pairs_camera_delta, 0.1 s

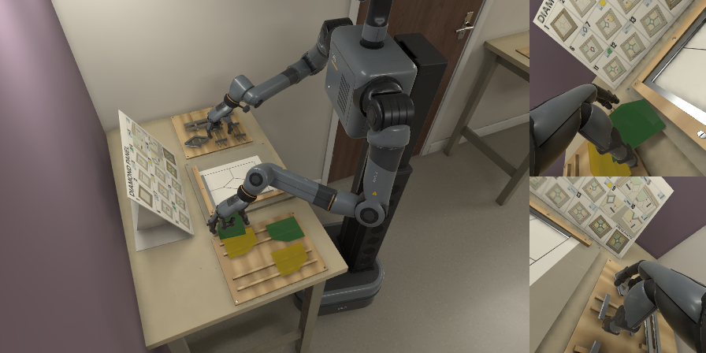R -185 -180 1543, -1 68 73, -97 18 -19, 41, tips 17 7 123, 27 85 125, 6 44 75, -13 40 67. L -116 162 1262, 2 80 61, 97 -16 18, 96, tips 17 10 123, 29 -103 124, 6 -103 125, -13 -40 67. Base. Camera 1061, 0 -68 -73

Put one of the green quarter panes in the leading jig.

R: position x=+0 y=+0 z=+0 grip=+1 thumb thumb_x=+0 thumb_y=+0 thumb_z=+0 index index_x=+0 index_y=+0 index_z=+0 middle middle_x=+0 middle_y=+0 middle_z=+0 ring ring_x=+0 ring_y=+0 ring_z=+0 | L: position x=+0 y=+6 z=+7 rotation rx=+0.0 ry=+0.0 rz=+0.1 thumb thumb_x=+0 thumb_y=+0 thumb_z=+0 index index_x=+0 index_y=+0 index_z=+1 middle middle_x=+0 middle_y=+0 middle_z=+0 ring ring_x=+0 ring_y=+0 ring_z=+0 | base forward=+0 left=+0 turn_left=+0.0
